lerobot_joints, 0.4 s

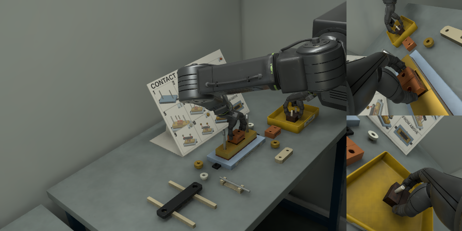R joints 64 69 -122 111 -9 -40 108, 399 -319 25, 4 0 -100, 100 0 4, 37, tips 13 13 105, 20 63 106, 6 63 106, -8 35 47, -18 35 43. L joints 78 21 -118 84 109 -27 -44, 461 -10 74, 0 4 -100, 1 100 4, 48, tips 13 -7 104, 20 -68 105, 5 -68 105, -9 -36 47, -18 -35 43. Torso joints 872. Base. Camera -260 971 832, 64 -60 -48, -72 -68 -11
{"right_j1.pos": 64.0, "right_j2.pos": 69.0, "right_j3.pos": -122.2, "right_j4.pos": 111.0, "right_j5.pos": -8.9, "right_j6.pos": -40.5, "right_j7.pos": 108.1, "right_grip.pos": 46, "right_thumb_x.pos": 12.8, "right_thumb_y.pos": 12.8, "right_thumb_z.pos": 104.8, "right_index_x.pos": 19.8, "right_index_y.pos": 62.8, "right_index_z.pos": 105.6, "right_middle_x.pos": 5.8, "right_middle_y.pos": 62.8, "right_middle_z.pos": 105.7, "right_ring_x.pos": -8.2, "right_ring_y.pos": 35.3, "right_ring_z.pos": 47.3, "right_little_x.pos": -18.3, "right_little_y.pos": 34.7, "right_little_z.pos": 42.6, "left_j1.pos": 78.1, "left_j2.pos": 20.8, "left_j3.pos": -118.2, "left_j4.pos": 83.8, "left_j5.pos": 109.0, "left_j6.pos": -27.0, "left_j7.pos": -44.1, "left_grip.pos": 60, "left_thumb_x.pos": 13.0, "left_thumb_y.pos": -6.8, "left_thumb_z.pos": 104.5, "left_index_x.pos": 20.1, "left_index_y.pos": -67.8, "left_index_z.pos": 105.2, "left_middle_x.pos": 5.3, "left_middle_y.pos": -67.8, "left_middle_z.pos": 105.3, "left_ring_x.pos": -8.6, "left_ring_y.pos": -36.3, "left_ring_z.pos": 47.2, "left_little_x.pos": -18.2, "left_little_y.pos": -35.2, "left_little_z.pos": 42.5, "t1.pos": 872.1, "forward.pos": 0.0, "left.pos": 0.0, "turn_left.pos": 0.0}

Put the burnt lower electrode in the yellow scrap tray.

{"right_j1.pos": 65.3, "right_j2.pos": 70.4, "right_j3.pos": -122.4, "right_j4.pos": 112.7, "right_j5.pos": -7.5, "right_j6.pos": -40.7, "right_j7.pos": 106.3, "right_grip.pos": 59, "right_thumb_x.pos": 12.9, "right_thumb_y.pos": 6.1, "right_thumb_z.pos": 104.7, "right_index_x.pos": 20.0, "right_index_y.pos": 69.9, "right_index_z.pos": 105.6, "right_middle_x.pos": 5.8, "right_middle_y.pos": 70.1, "right_middle_z.pos": 105.7, "right_ring_x.pos": -8.2, "right_ring_y.pos": 34.4, "right_ring_z.pos": 50.3, "right_little_x.pos": -18.3, "right_little_y.pos": 34.7, "right_little_z.pos": 44.6, "left_j1.pos": 76.8, "left_j2.pos": 21.0, "left_j3.pos": -117.3, "left_j4.pos": 82.7, "left_j5.pos": 109.3, "left_j6.pos": -27.3, "left_j7.pos": -46.1, "left_grip.pos": 42, "left_thumb_x.pos": 15.1, "left_thumb_y.pos": -35.8, "left_thumb_z.pos": 99.4, "left_index_x.pos": 19.1, "left_index_y.pos": -52.9, "left_index_z.pos": 103.1, "left_middle_x.pos": 5.3, "left_middle_y.pos": -53.9, "left_middle_z.pos": 102.0, "left_ring_x.pos": -8.9, "left_ring_y.pos": -35.6, "left_ring_z.pos": 47.0, "left_little_x.pos": -17.9, "left_little_y.pos": -35.2, "left_little_z.pos": 42.4, "t1.pos": 872.2, "forward.pos": 0.0, "left.pos": -0.1, "turn_left.pos": 0.0}
